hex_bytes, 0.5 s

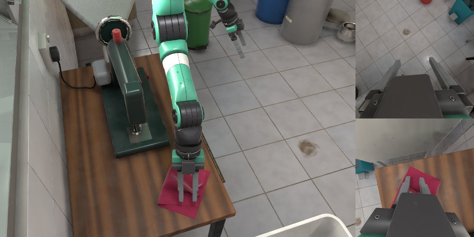R 31 767 375, 1 90 -44, -100 1 -1, 25. L 289 806 1090, 47 88 -11, -23 0 -97, 80. Base. Camera 807, 0 76 65, 100 0 0

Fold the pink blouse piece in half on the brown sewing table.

7B67B47A79D08B5452921800800800800800800000800800800
